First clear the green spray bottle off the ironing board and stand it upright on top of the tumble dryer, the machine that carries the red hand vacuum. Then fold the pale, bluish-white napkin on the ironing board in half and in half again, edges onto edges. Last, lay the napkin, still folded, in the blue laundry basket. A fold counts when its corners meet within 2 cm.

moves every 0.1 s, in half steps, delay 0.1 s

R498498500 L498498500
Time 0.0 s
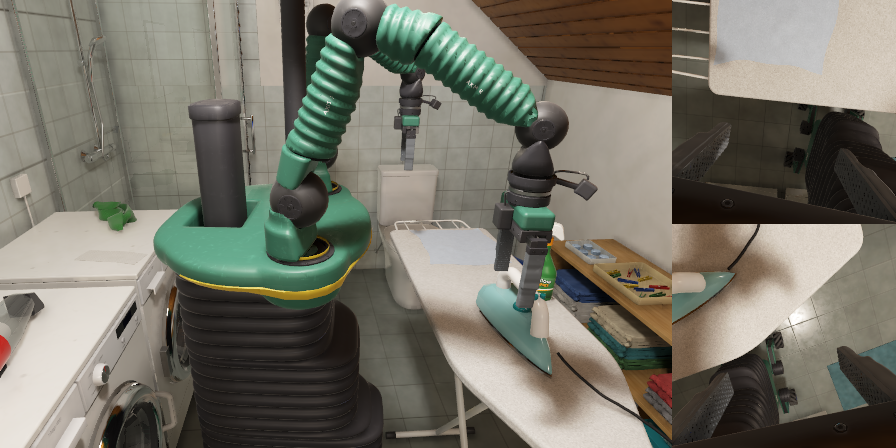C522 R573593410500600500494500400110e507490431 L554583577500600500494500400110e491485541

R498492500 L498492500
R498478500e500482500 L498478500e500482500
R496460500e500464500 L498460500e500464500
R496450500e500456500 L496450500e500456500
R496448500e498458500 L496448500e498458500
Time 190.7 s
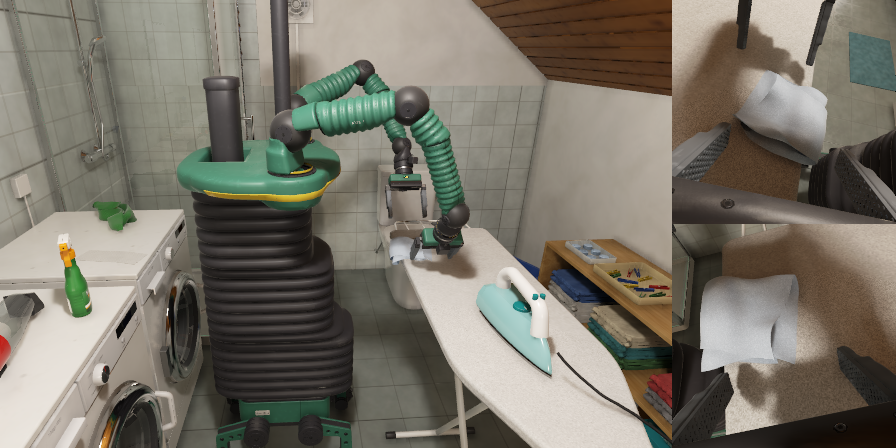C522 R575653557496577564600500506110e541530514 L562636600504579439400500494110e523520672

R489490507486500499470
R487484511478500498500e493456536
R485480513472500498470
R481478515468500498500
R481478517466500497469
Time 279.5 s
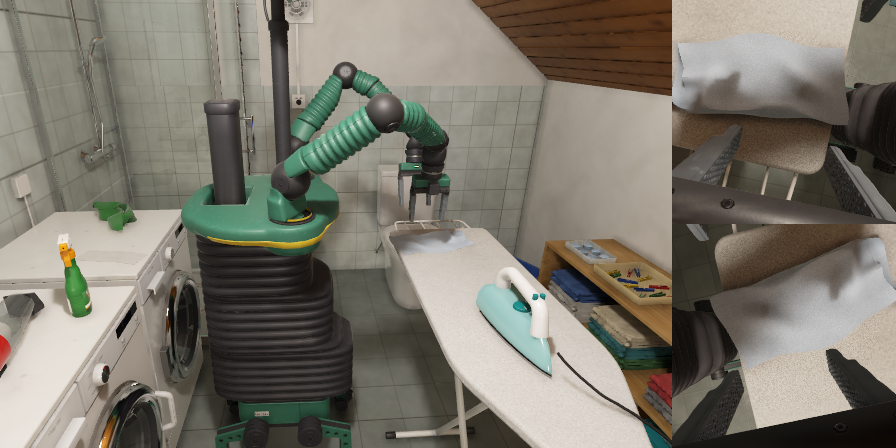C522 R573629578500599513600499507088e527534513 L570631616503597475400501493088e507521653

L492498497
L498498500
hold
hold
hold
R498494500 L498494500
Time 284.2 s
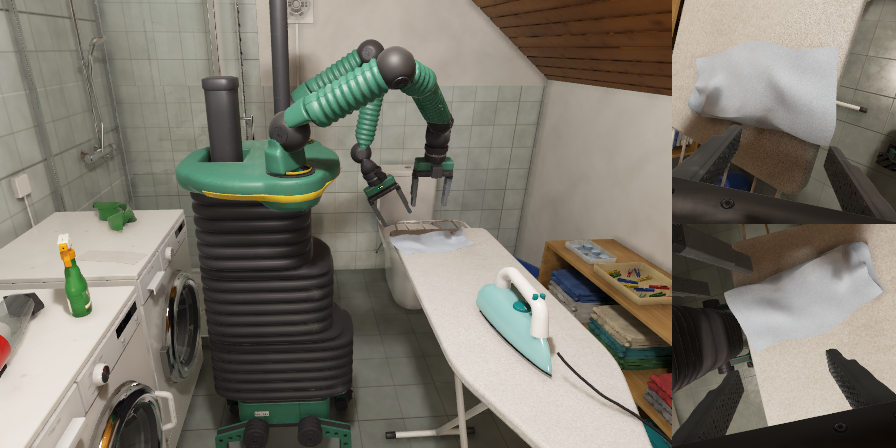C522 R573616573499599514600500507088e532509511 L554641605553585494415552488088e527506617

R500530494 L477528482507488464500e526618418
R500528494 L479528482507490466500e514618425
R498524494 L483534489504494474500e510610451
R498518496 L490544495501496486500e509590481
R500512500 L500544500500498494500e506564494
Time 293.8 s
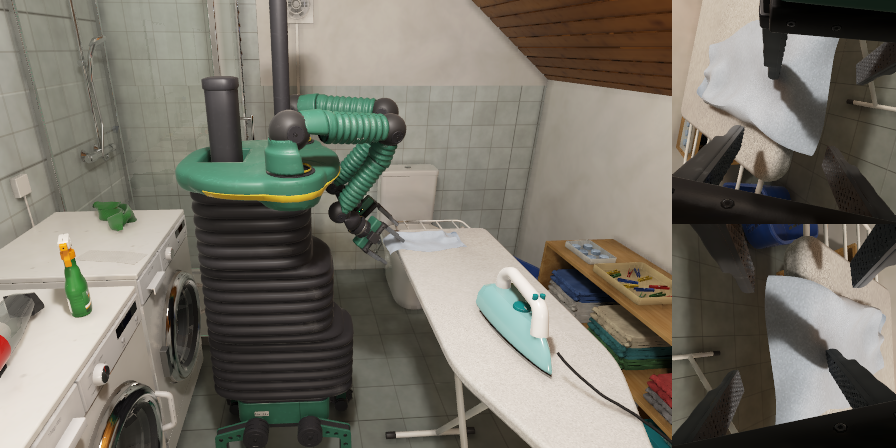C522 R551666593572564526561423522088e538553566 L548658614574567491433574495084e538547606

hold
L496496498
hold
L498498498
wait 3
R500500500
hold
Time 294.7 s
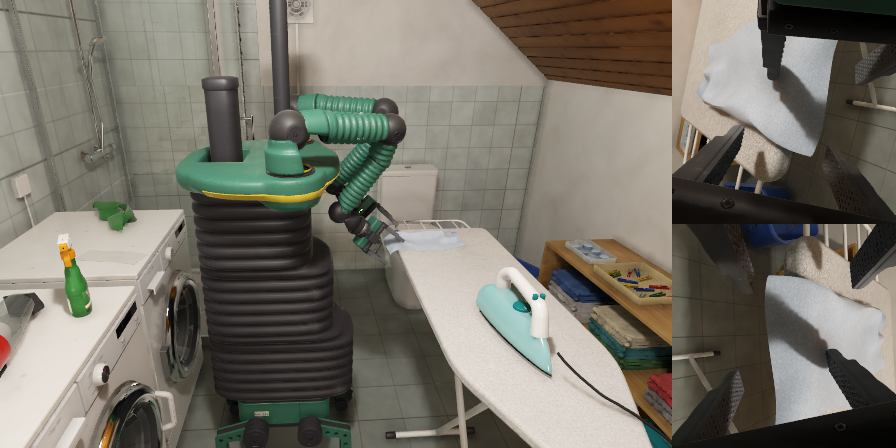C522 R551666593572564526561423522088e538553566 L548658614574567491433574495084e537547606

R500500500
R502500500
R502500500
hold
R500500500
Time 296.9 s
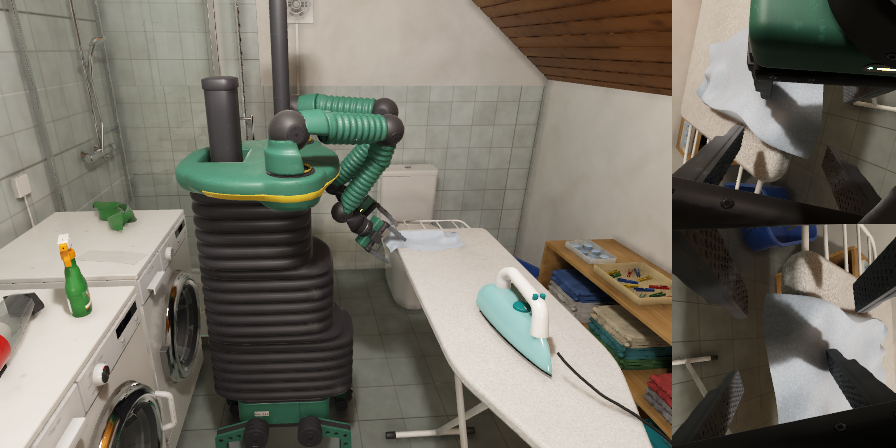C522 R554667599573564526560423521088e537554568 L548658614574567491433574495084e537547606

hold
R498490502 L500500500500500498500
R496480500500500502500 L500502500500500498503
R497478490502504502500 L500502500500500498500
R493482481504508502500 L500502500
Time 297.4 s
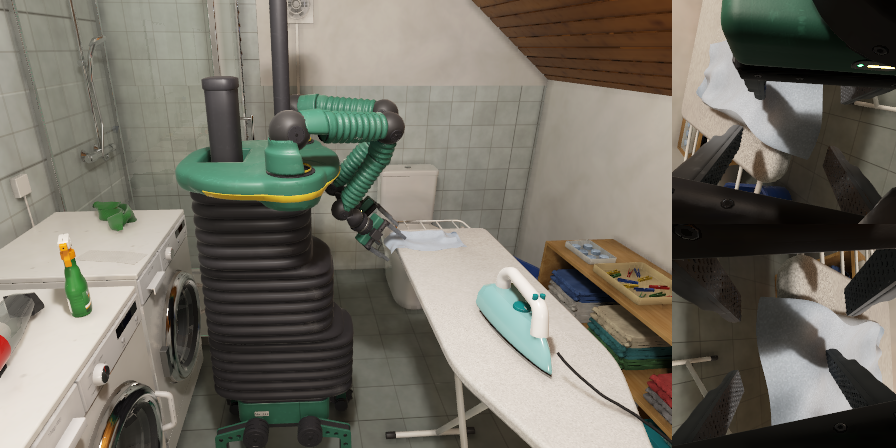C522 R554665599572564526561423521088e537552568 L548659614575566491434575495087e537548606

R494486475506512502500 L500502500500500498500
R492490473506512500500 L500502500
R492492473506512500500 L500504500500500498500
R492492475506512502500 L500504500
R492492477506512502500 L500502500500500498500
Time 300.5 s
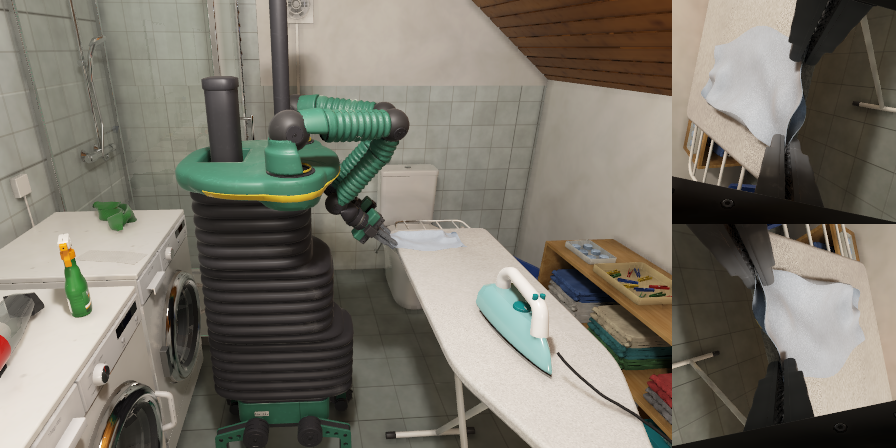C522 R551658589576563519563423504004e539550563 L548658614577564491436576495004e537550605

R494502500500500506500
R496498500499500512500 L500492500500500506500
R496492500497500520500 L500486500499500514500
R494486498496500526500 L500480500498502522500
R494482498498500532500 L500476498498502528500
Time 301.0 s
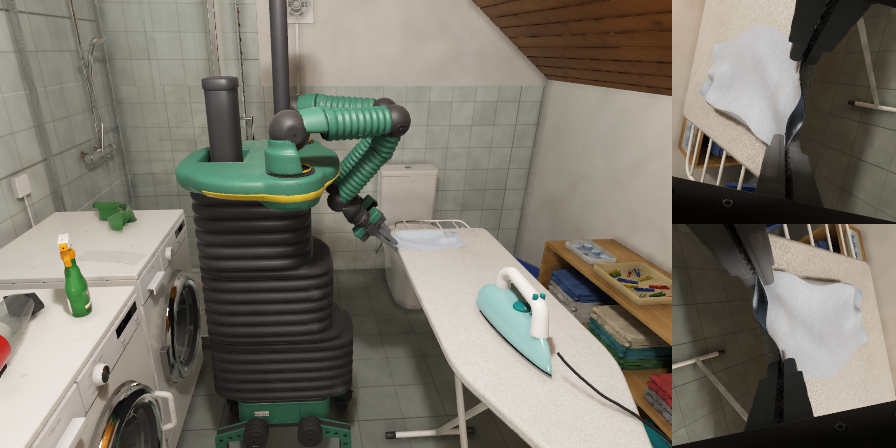C522 R551656590571568518569428505003e540542559 L549656614572569491431572495003e537540607

R496478498497500534500 L500474500498500530500
R498474498498498532500 L500472500498500530500
R500470500498498530500 L500468498498500530500
R498464500498500530500 L498464500498500530500
R496450500498500530500 L496452500498500530500e455398545
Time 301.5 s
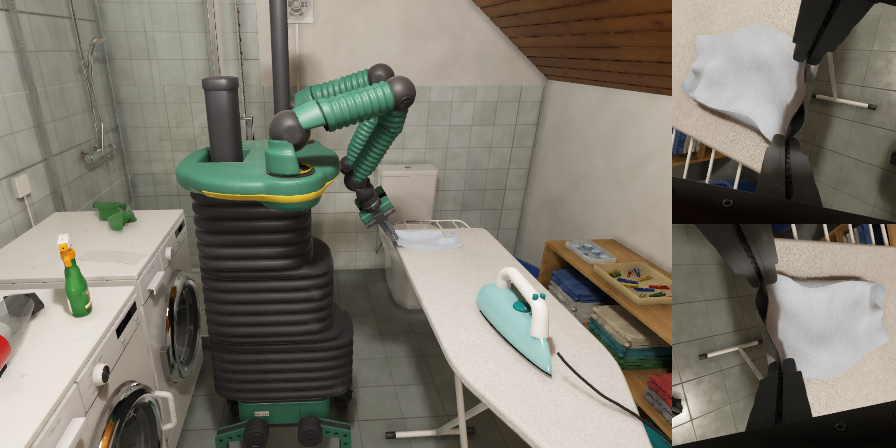C522 R551651589551584517585447506002e539525550 L549650614554584489416553494003e533518612

R494438498498500530500 L494438500498500530500e442396550
R492426497498500530500 L492426499498500528500e430400551
R492422497496500528500 L492422499498500526500e426412553
R492434499496500522500 L492436499499500520500e440440548
R500448506501502512500e440450528 L496452502499500514500e461464539
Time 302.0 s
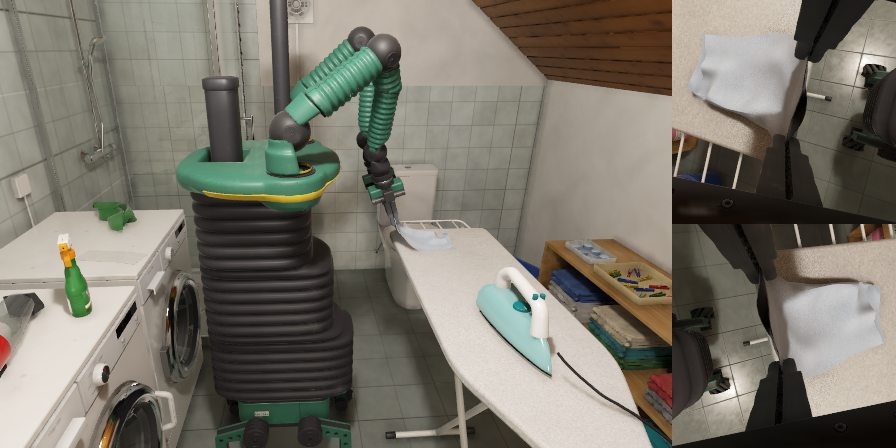C522 R550633588526595515596473507002e520495551 L548632614529595488404528493003e513489626

R500460506501500510500e475474490 L498462500499502512500e471476536
R500466500499500510500e501488460 L498466496499502512500
R496462498499500514500e517496431 L498460496499500512500
R492444495499500520500e521500405 L496442496499500516500e462478549
R490432497498500522500e515504407 L492432497499500520500e457478545
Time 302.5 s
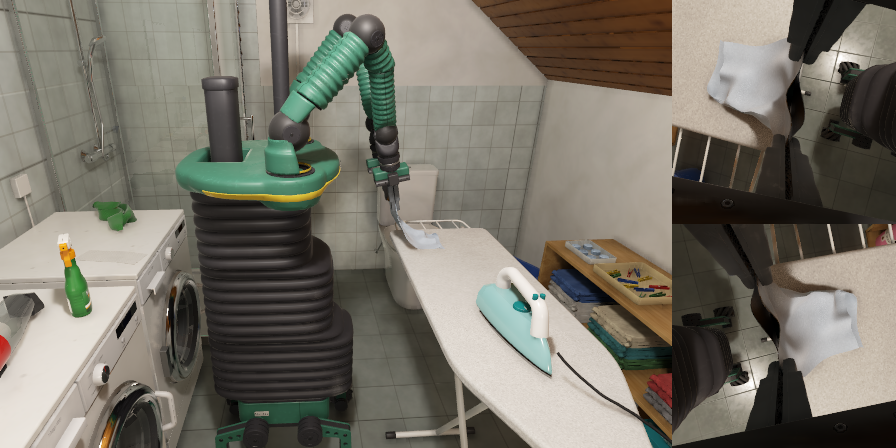C522 R550624590518597514598481506002e518490544 L547623614519597487402519494003e507484634

R490440497501500520500e509506430 L490440495497500518500
R492458497501498514500e507506458 L492458495497500514500
R496478500499498508500 L498478498
L500494498
hold
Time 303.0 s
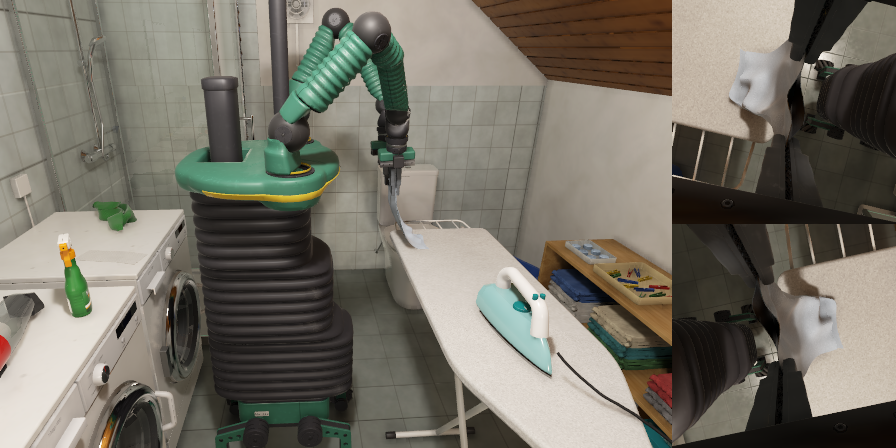C522 R548611589504599514600495507002e519490529 L546610614506599487400506493003e498480641

hold
R496498498
hold
hold
hold
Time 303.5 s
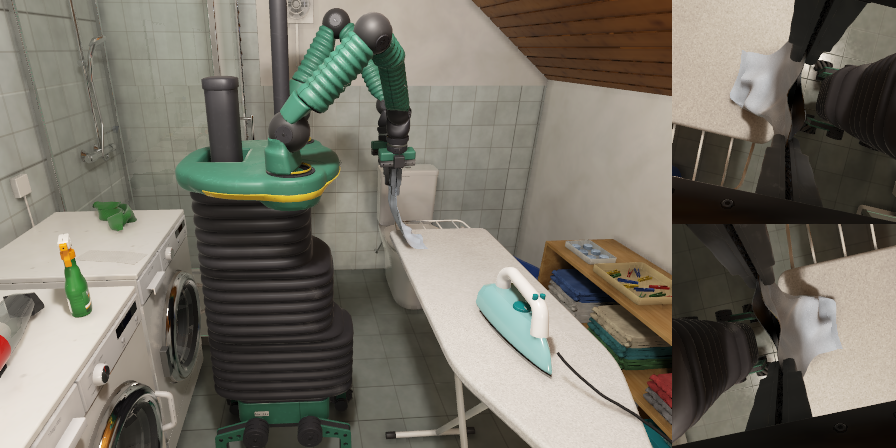C522 R548611589503599514600495507002e519490529 L546611614506599486400505493003e499480641

R492520495500500502500 L494520496500500502500
R489544491500500506500 L489544491500500506500
R489566489499502508500 L489564487499500508500
R497576490499502512500 L495574488499500510500
R511574491499500516500 L511572489499500516500
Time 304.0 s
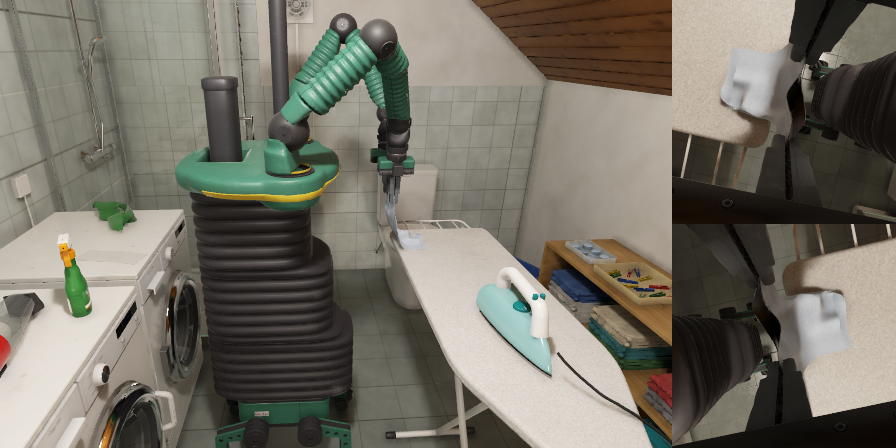C522 R547620588500599513600499507002e524495530 L545619612502599486400502493003e507485641

R529564492499500520500 L527562490499500520500
R536554495498500522500 L537552493500500522500
R540550497498500524500 L540546497500500522500
R540546497498500522500 L540542499498500522500
R538544499498500522500 L540540499498500522500
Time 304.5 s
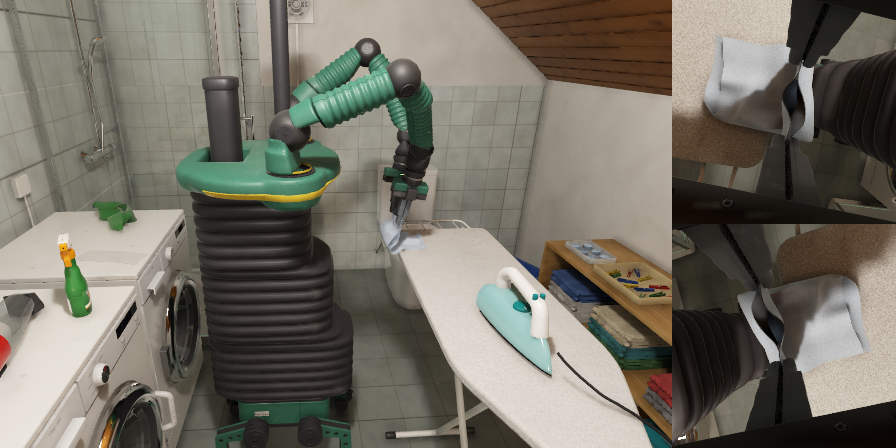C522 R554638587480597512598519507002e539518528 L552637610484598485402482493003e526504642

R536542501499500518500 L538538499499500520500
R532538500499500516500 L536536499499500516500
R526532500499500512500 L530530500499500512500
R520526501499502508500 L522524502499500510500
R518524501499500508500 L518522501499500508500
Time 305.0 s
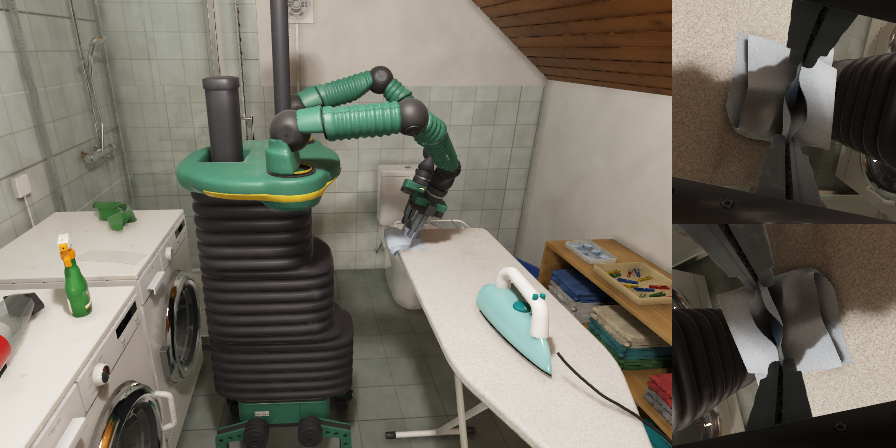C522 R565650587462592511593537507002e545543533 L563648610465592484407464494003e538529642

R518524501499500508500 L518522499500500506500
R518524501500500506500 L520520499500500506500
R516520499500500504500 L518518501500498506500
R508512499 L510512501
hold
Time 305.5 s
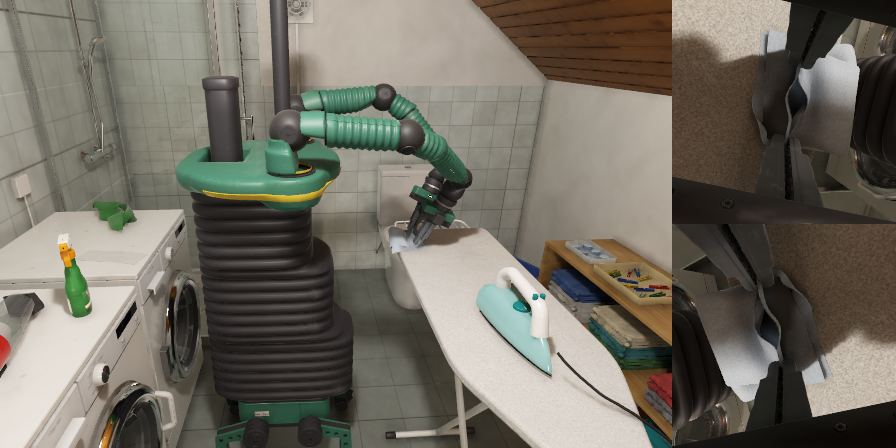C522 R569655587456589511590544507002e545554539 L568653611459590483410458494004e540539640

hold
hold
R506504498499500484500 L504500498501500486500
R506502498500500470500 L504498500502500472500
R504502498501502462500e501426458 L502494502505500464500
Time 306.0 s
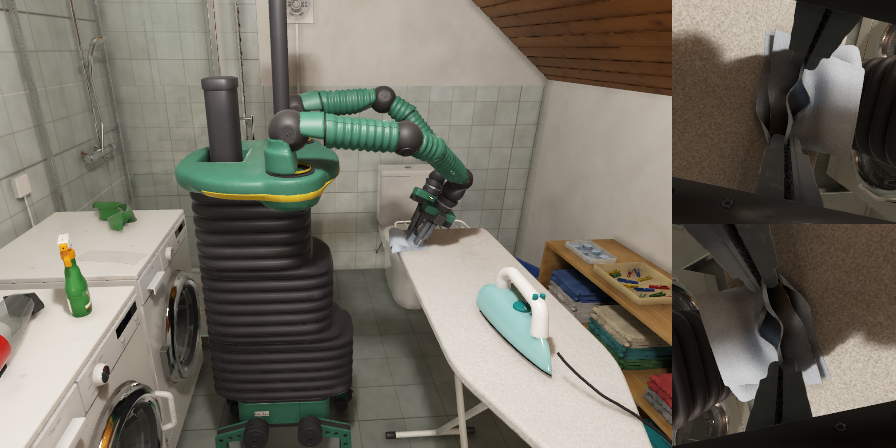C522 R570656587458590511591541507002e545553538 L569654610462591483408460494004e540539640

R502502498503502462510 L498494500503500464509
R502502498502500474500 L500496498502500478500
L502498500501500492500
hold
R498498498500500496510 L498498500500500498510
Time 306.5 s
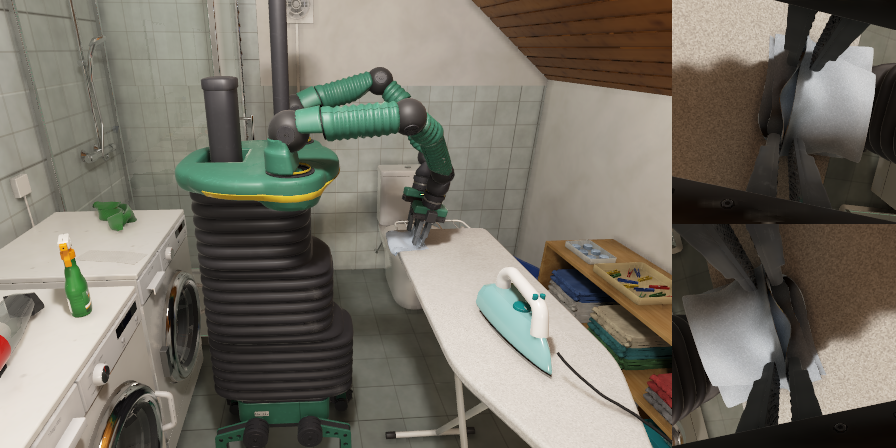C522 R570656587480597512598519507013e545539532 L569654610484597485402482493012e537525641

R500500498501500484500 L500500500501500486500
R506502498502500472511 L504504500502500474511
R508502501502500468500 L508502499502500468500
R508502501502500468511 L510500499502500468511
R510498501502500472500 L512496501502500470500
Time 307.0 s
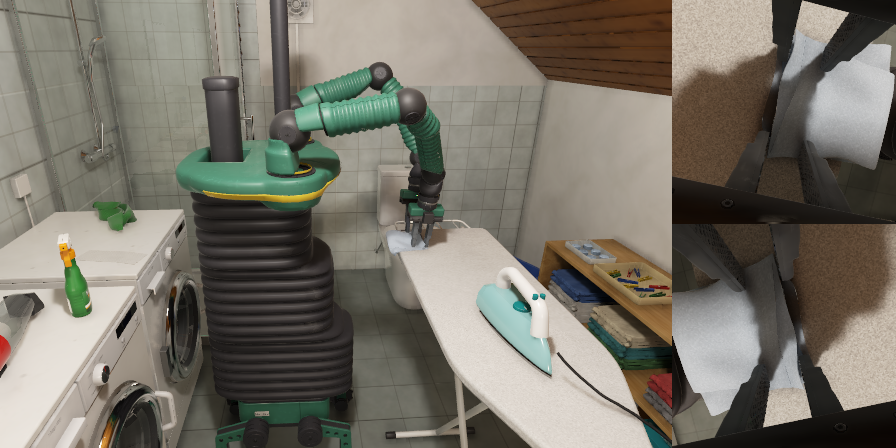C522 R572657587497599513600502507034e544531535 L571655611499599486400498493033e535520639

R510494501504500476512 L510494501502500474512
R510492501501500482500 L510492501501500482500
R508494501501500488500 L510492499503500488500
R508496501 L508494501
R504494498 L504492500500500498500
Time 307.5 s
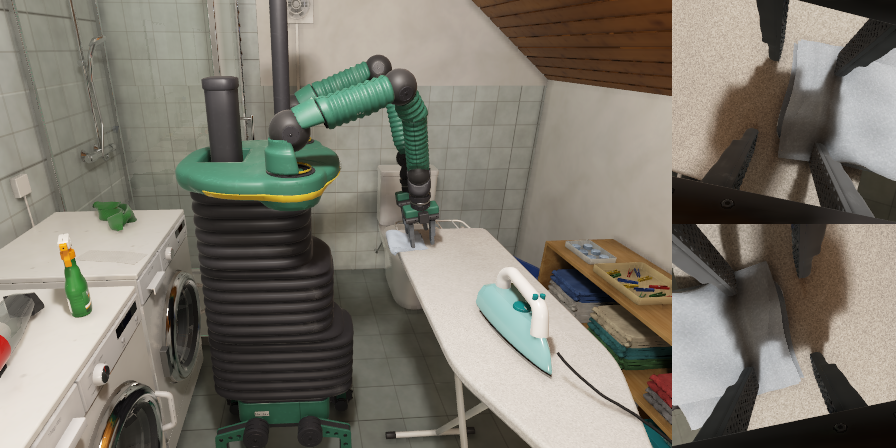C522 R575656587516598515598483507057e539522547 L574654611519597487402518493056e533515631

R502480498 L502480500
R500464500500500498503 L498466498500500500503
R498454498500500500500 L496456500500500502500
R494450494500500504511 L494452504500500504511
R497442484499500510500 L493446514499500508500
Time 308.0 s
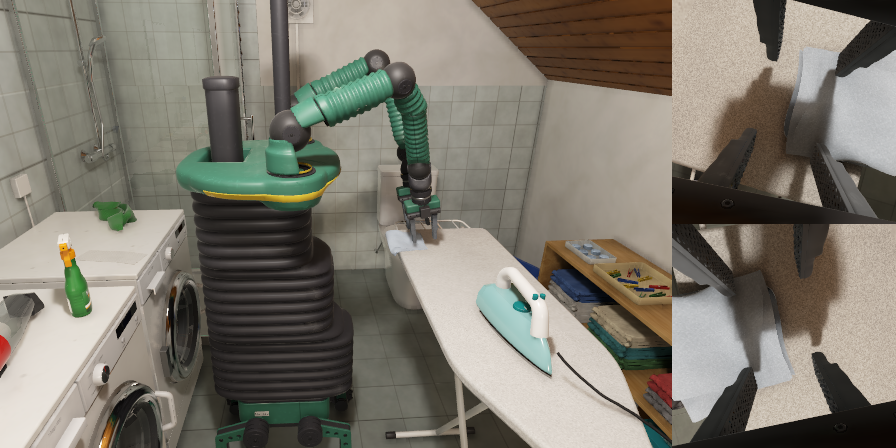C522 R576650587517597515598482507060e538517545 L575648611519597487402519493059e531510632

R498436476499500516512 L493440519499500514513
R498432472499500520500 L492436525499500520500
R496432472499500520506 L490436527498500522505
R496444478499500516500 L490448523499500518500
R495460486499500512500 L493464516499500512500
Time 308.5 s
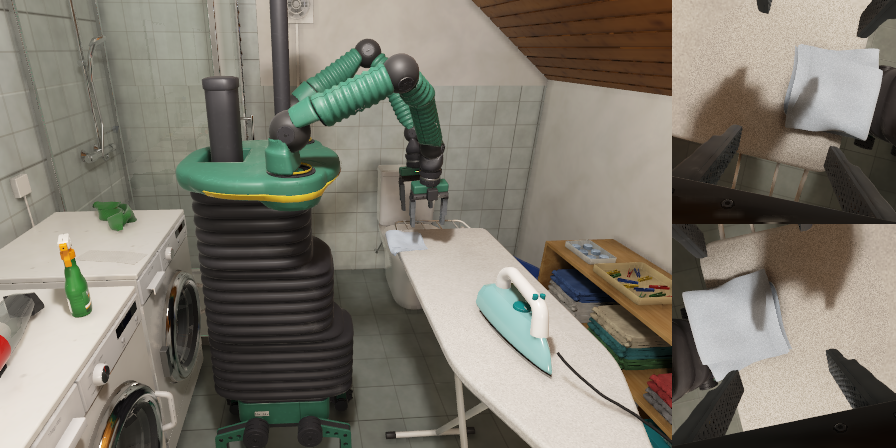C522 R575634581504599514600495506089e536512528 L573632617507599487400506493088e524502644

R497478492 L495480508
R498492496502500504500
hold
R498498500500500500500
hold
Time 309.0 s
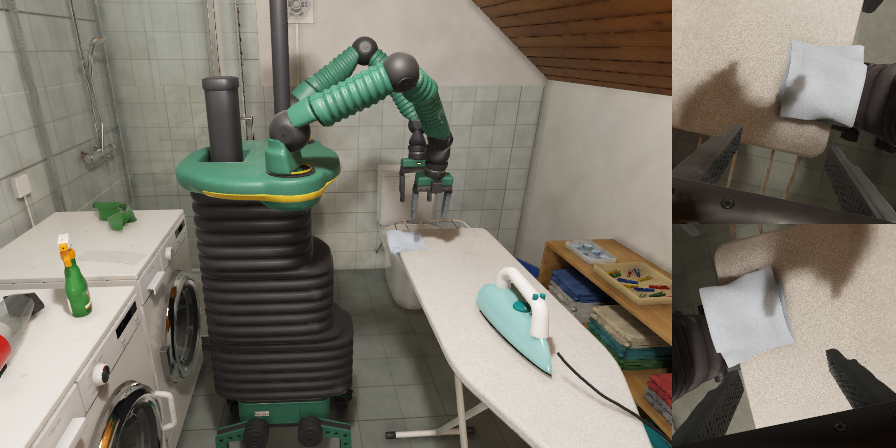C522 R575629579498599514600501506089e536512524 L572628619501599486400500493088e523501646

hold
R487514507498500500481 L498496500
R475536518496500500460
R464556531494500500460
R457568539494500500460e518534557
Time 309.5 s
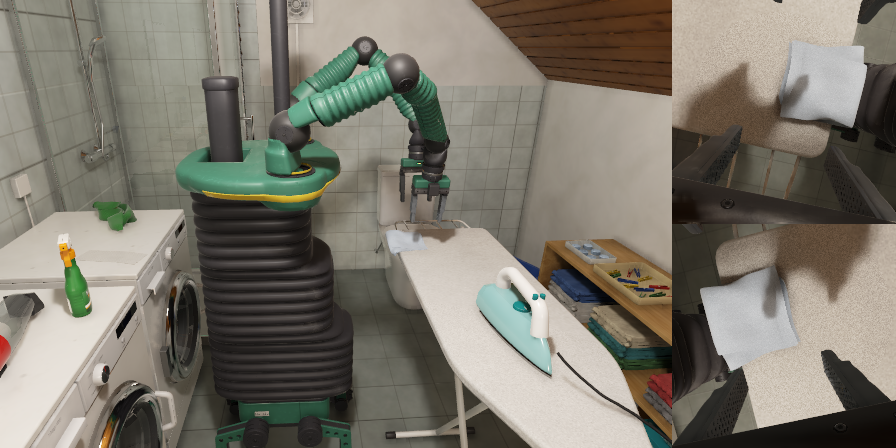C522 R573633581498599512600501507071e537513527 L572628619501599487400500493088e523501646

R455572541494500500460e515538561
R459566535494500498460e509536561
R470554522496500498472
R483544509
R492538501
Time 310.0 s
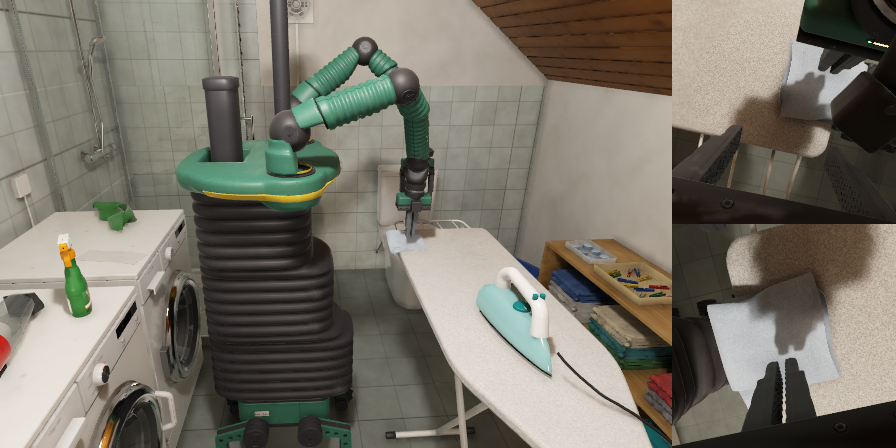C522 R563651591498600507600501506000e540522542 L572628619501599486400500493088e523501646

R498532500
R498518498
hold
hold
hold
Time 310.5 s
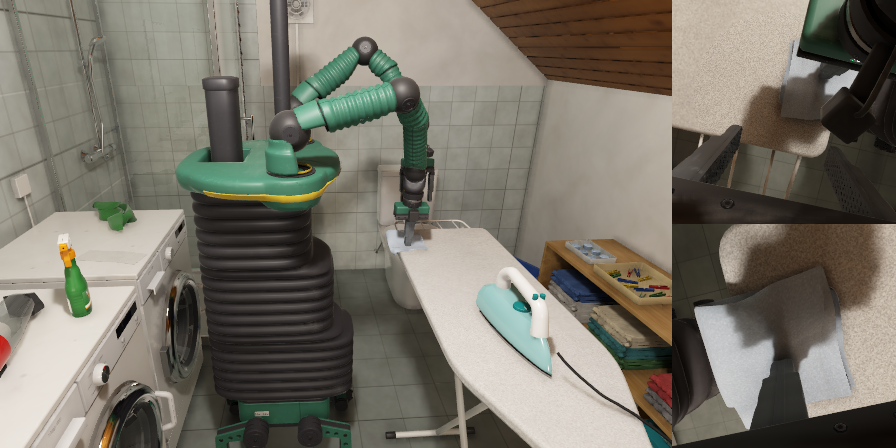C522 R562658591498600507600501506000e541527545 L572628619501599486400500493088e523501646

hold
hold
R498498500
R498500500
hold
R498500498
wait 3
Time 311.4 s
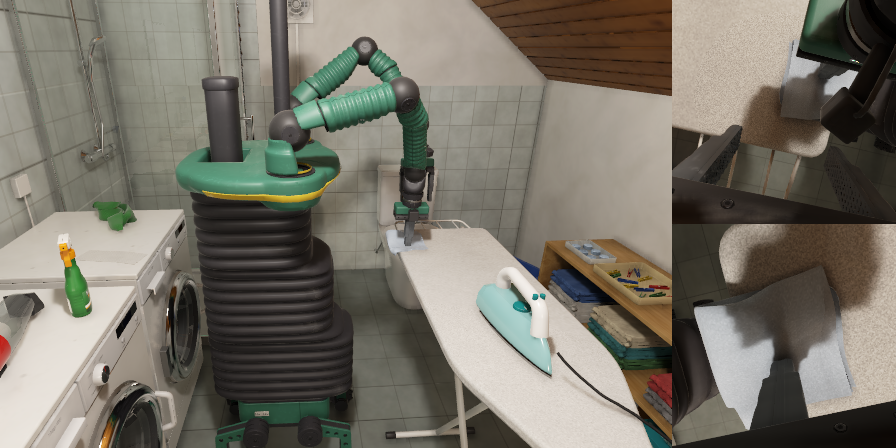C522 R562658591499600507600501506000e541527545 L572628619501599486400500493088e523501646

hold
R504500498
R512500499
R516500499
R516500501
R516500499
R514500499
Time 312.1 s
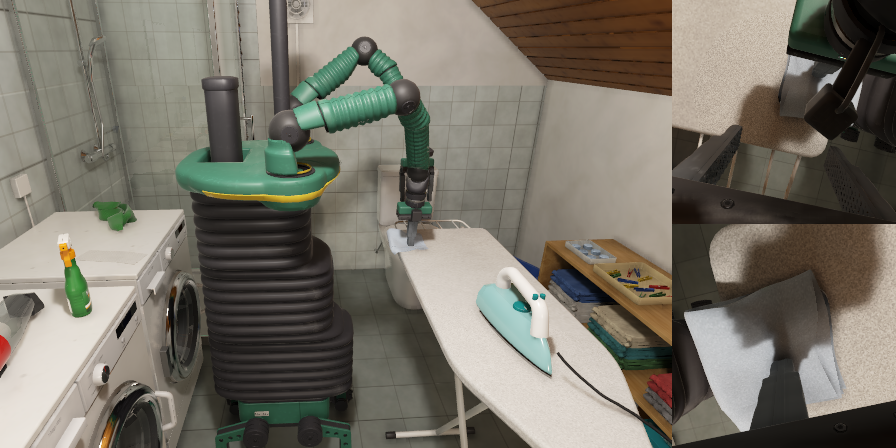C522 R565658591498600507600501506000e542529544 L572628619501599486400500493088e523501646

hold
R502500500
hold
hold
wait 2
L485502491500500494500
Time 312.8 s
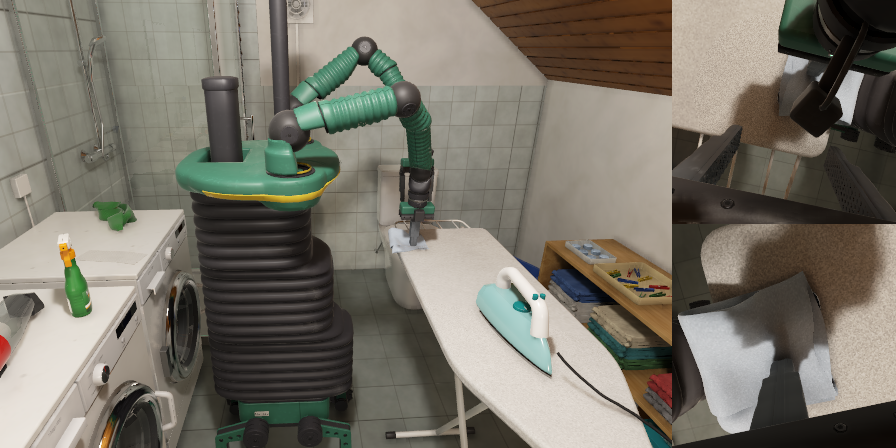C522 R567658591498600507600501506000e542530544 L572628619501599486400500493088e523501646

L465508479503500486496
L446514468508500479500
R500500498 L435516459510500473497
L435518455508500471500
L441518455506500470500e475492348
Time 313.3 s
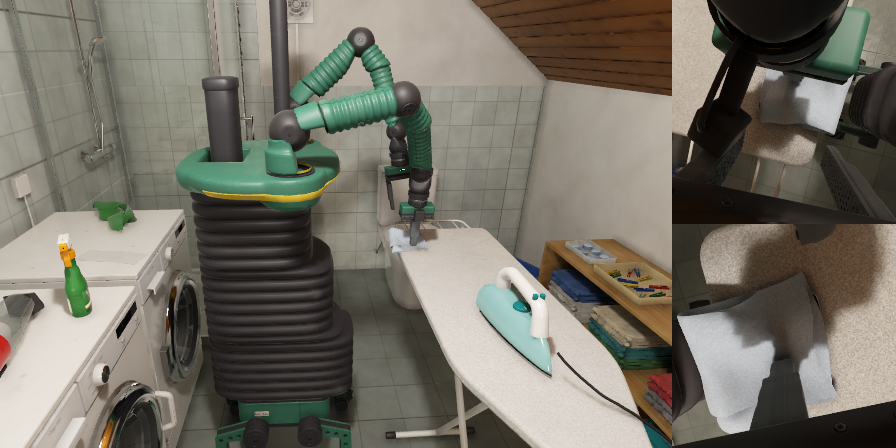C522 R567658591499600507600501506000e542530544 L559633611521597491402521493081e517493625

L462510471506500478500e482504394
L486502493e495504465
R500500500498500500500 L496500500502500498500e505502512
Le508502527
Le510502529
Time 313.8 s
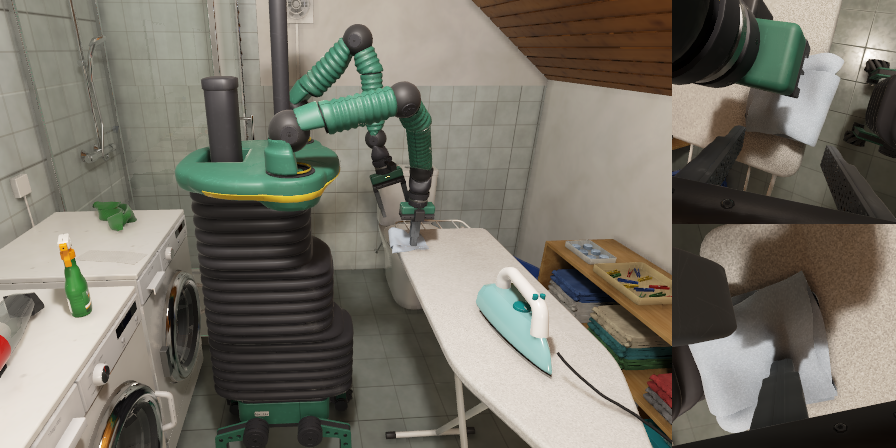C522 R567658591498600507600501507000e542530544 L554634607531595494405531494081e515493613

Le510502531
L493506489500500494500e515510515
L478524474503502480500e526532478
L471538462506504468500e538560443
L475546456507504464500e544586423
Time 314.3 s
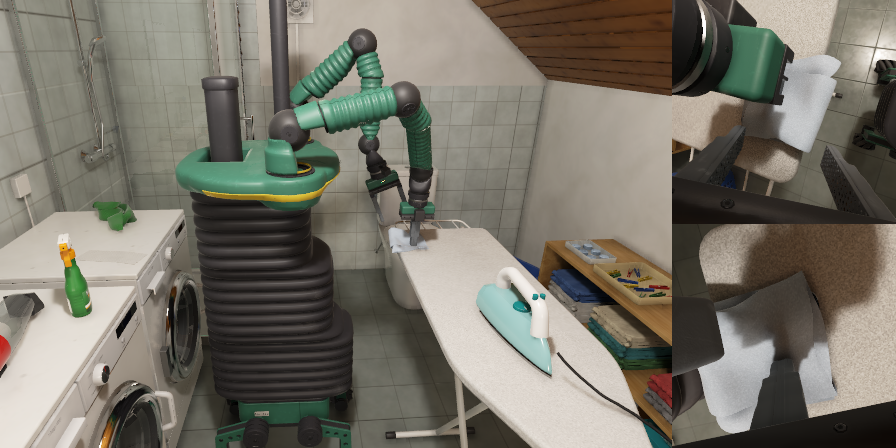C522 R567658591498600506600501506000e542530544 L551638604540592495408539495081e519496616

L483548457507506464500e542602417
L489548459507506466500e539616429
L490542467504504470497e534616452
L488536469502506476500e528602474
L495524484503504482500e522578496
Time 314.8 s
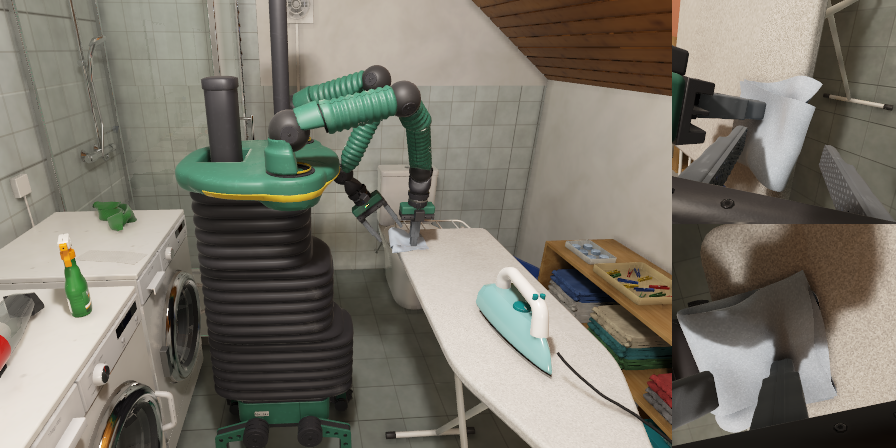C522 R567658591499600507600500507000e542529544 L547650594564576498424564501078e530522599

L499510492e520544522
R498500502500500500500 Le519520536
L498500502498502498500e517520535
L500506500499502492497e509538511
L498514500499500486500
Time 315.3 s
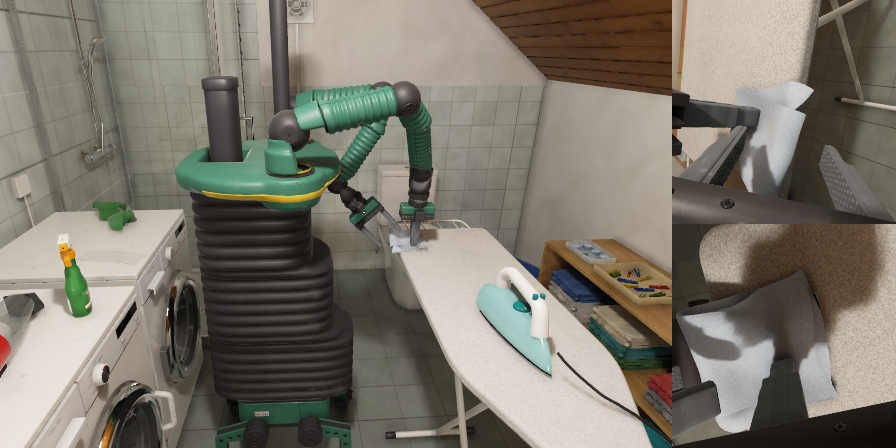C522 R567658591499600507600501507000e542530544 L547653593570572498428570503078e535534603

L498516500499500484497
R498500502 L498514500499500484495
L498512500499500486500
L498508500501500488500
L498504502
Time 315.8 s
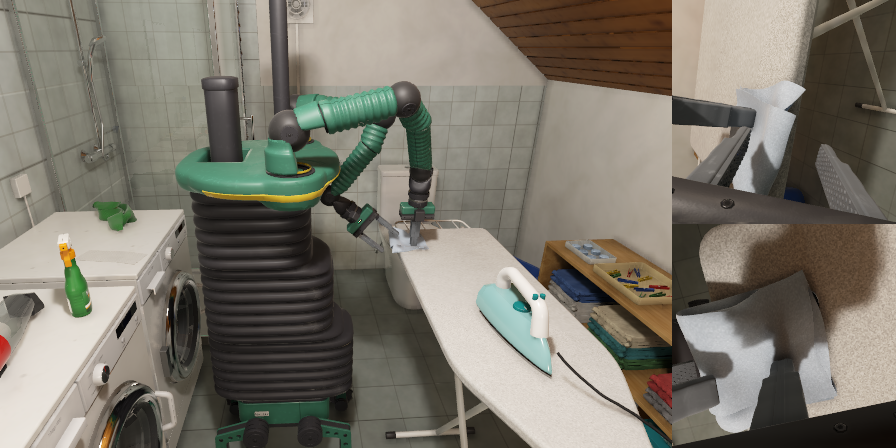C522 R567658591499600507600501507000e542530544 L547657593578562497438579502070e534548598

L498500502500500498500
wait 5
L500498502
hold
hold
L516498501500500500492
L532498500500500500482
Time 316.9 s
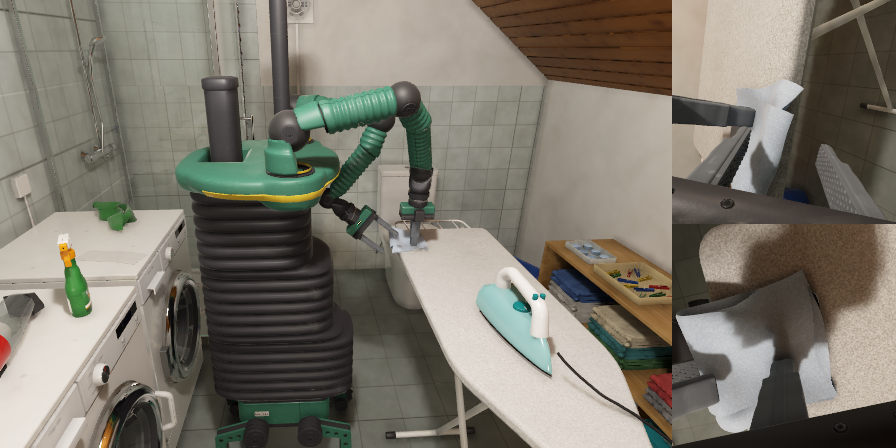C522 R567658591499600507600501507000e542530544 L548658593580560497440580502069e534550597

L534494501
L524492502500500500486
L510490503
L498492502500500500486
L490496501e503504508
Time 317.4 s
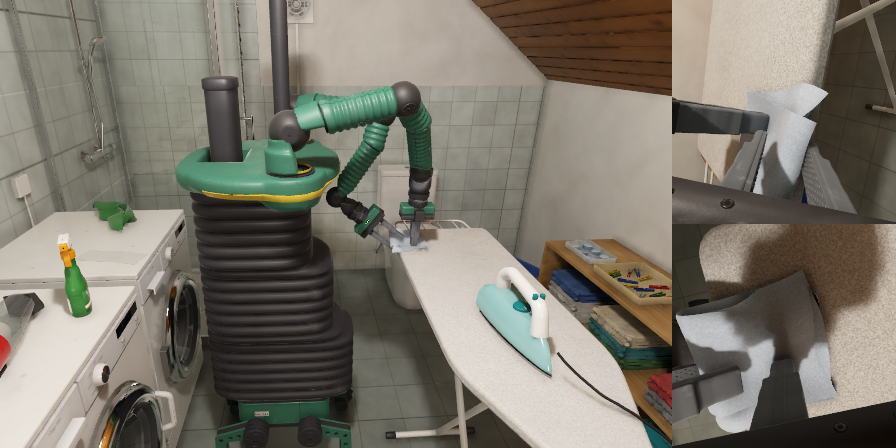C522 R567658591499600507600501507000e542530544 L554657593580560497440580503031e535546599

L488498501500500500488e503508508
L490500501e500506500
L492502501498500500494
L490504501498500500494
L488506501500500500500
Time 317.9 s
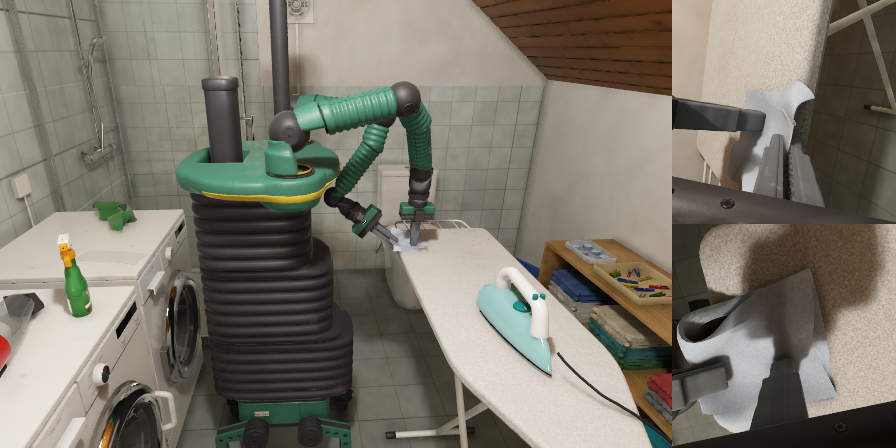C522 R567658591499600507600501507000e542530544 L552657593580560497440580502005e535548600

hold
hold
L494500502500500502490
hold
hold
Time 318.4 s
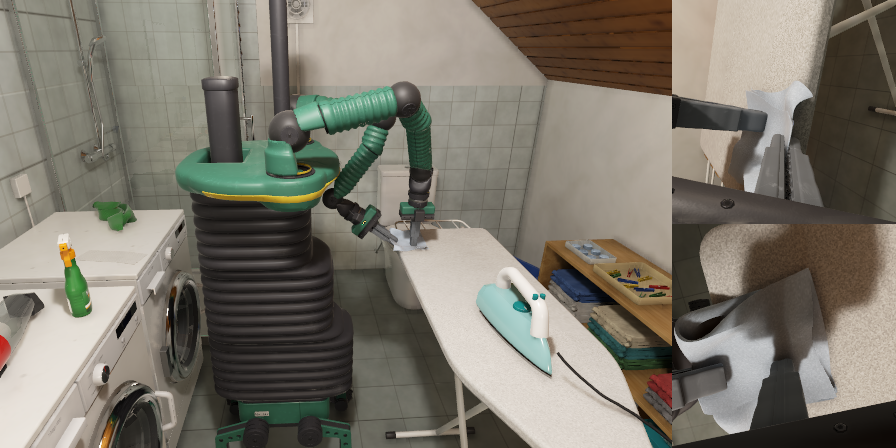C522 R567658591499600507600501507000e542530544 L552657593581558497442581501004e535549599

hold
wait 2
R503484492 L490500501
R505464480 L490494501501502508500
R508446471 L494488502501500512500
R509436465500500500510 L498480500499500514500
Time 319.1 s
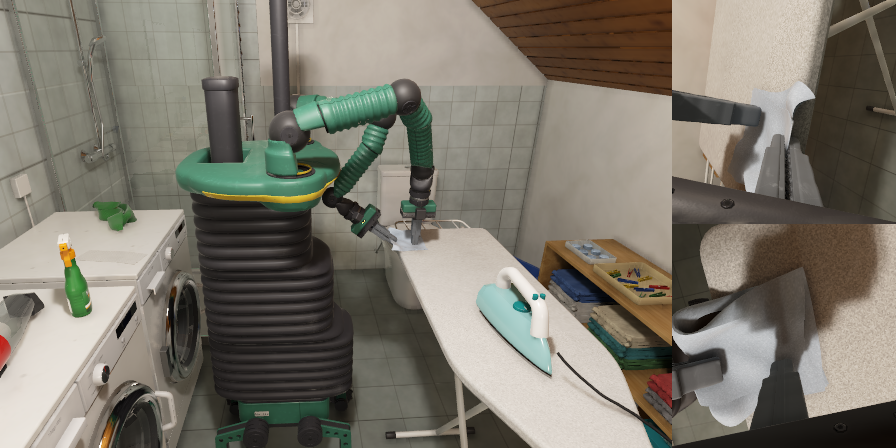C522 R568655589499600507600501507000e542527542 L551656593580560497440580502003e535548599

R503434456500504500506 L502476500497498518500
R498434450500508502504 L502474500494498524500
R488436441498514502500 L502472502494498526500
R479440434498520502513 L504472502494498526500
R471444428498526502500 L504470500494498526500
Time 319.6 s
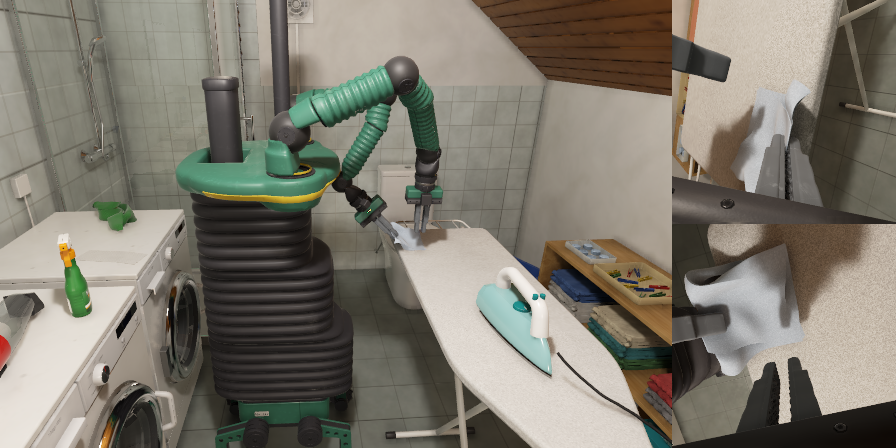C522 R568637575499600506600501499019e534509528 L552650594567575496425567498003e535525610

R467446425498530502512 L502468500494498528500
R464446423498532502500 L504464502496498528500
R464446421498532502512 L506458504496500528500
R466446421498530502500 L508446507496500530500e450412530
R466446423498530502512e443454462 L507440509498500532500e439414511
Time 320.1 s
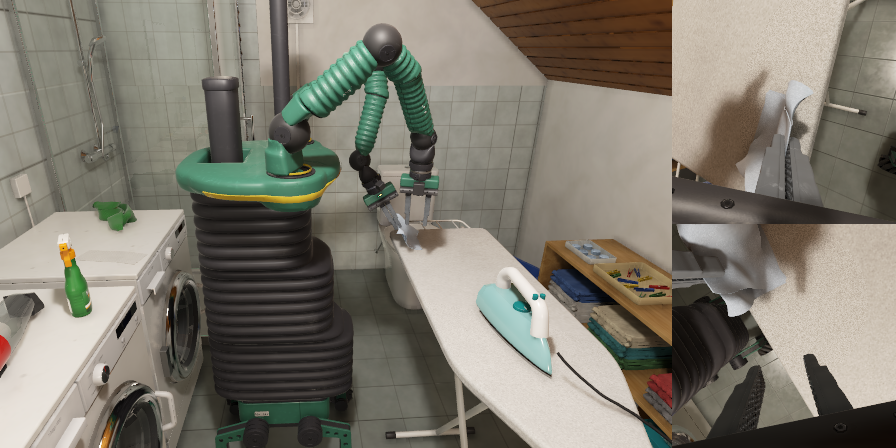C522 R560624556501600505596501474048e522495519 L554642594549587493413548495003e528507618

R467452431498528502500e444462468 L508442507498500530500
R471458438498524502500 L506448504498500526500
R478466450498520504500 L506454500499498520500
R488482473 L504472496
R496494494 L502490498500500502500
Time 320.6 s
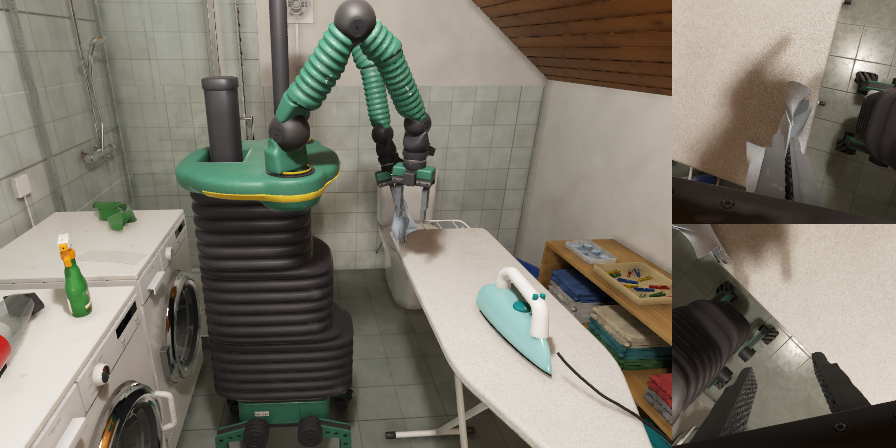C522 R553612539501600504588501452060e507484513 L556628595526596491403525494003e511490612

hold
Le505502508
R493486489498506500511 L500486506500500506500e496496504
R477466456498518500500 L502458506499500518500e479486492
R465450431498528500519 L503436516498496528500e471482492
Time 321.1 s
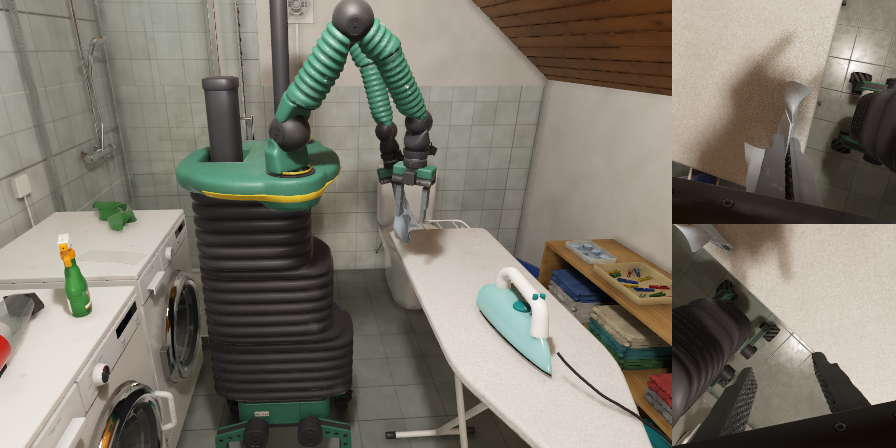C522 R552611536500600503586502449064e505483512 L557626595523597491403523494003e509489610

R462444421498532500500 L498426526498490528500
R464446421498532500512 L491426543498482524500
R465446425498530502500 L481434565499472518500
R461446427498530502512 L474446580499466512500
R457448427498530502500 L471454586501464508500
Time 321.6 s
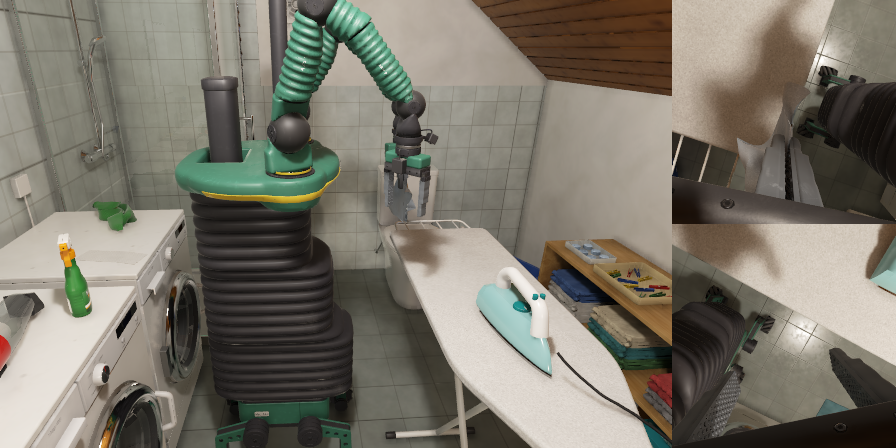C522 R543597516501600502569500428095e486475516 L556608604504599491402502480003e500482613

R451452428498528502503 L467458588502462506500
R443458430498526502500 L466458586502462504500
R435464433498524502500 L468460584504462502500
R429470436500522502500 L468460584504460502500
R424474440500522502500 L468460586504460502500
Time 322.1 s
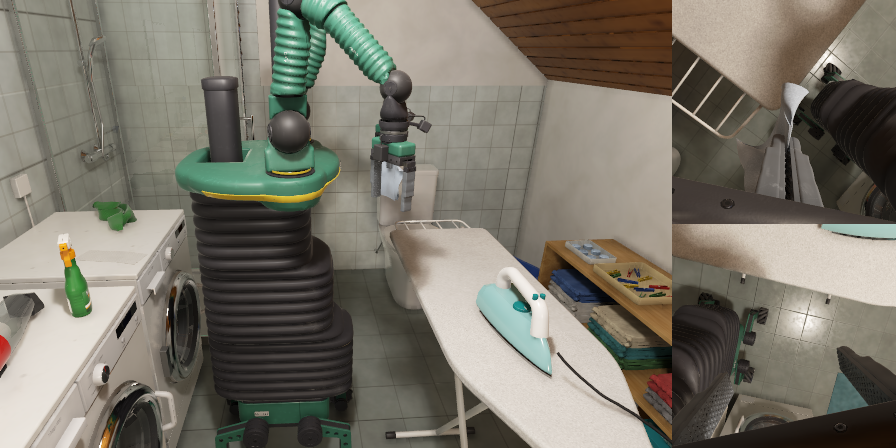C522 R528585495500600500546500411110e474471530 L547596629502600493416498445003e487475624

R420476442498520502500 L468460586502462504500
R420476442498520502500 L468460586502462504500
R418478442500520502500 L468460586504462502500
R418478442500520502500 L468460584504462502500
R418478442498520502500 L468460584504460502500
